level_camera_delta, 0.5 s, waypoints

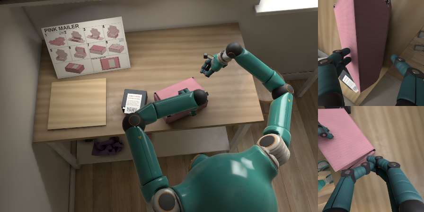R 193 1319 828, -46 88 8, 17 0 98, 0, tips 0 2 141, 12 -2 143, -12 -1 143. L 100 1361 673, -16 92 35, 37 38 -85, 95, tips 0 57 146, 12 -56 147, -12 -55 146. Base. Camera 2286, -2 90 44, 100 3 0

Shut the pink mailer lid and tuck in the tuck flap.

R500500500t500521485i500482489m500482489 L516497467470500486506t500503500i500498500m500497500 B500500500
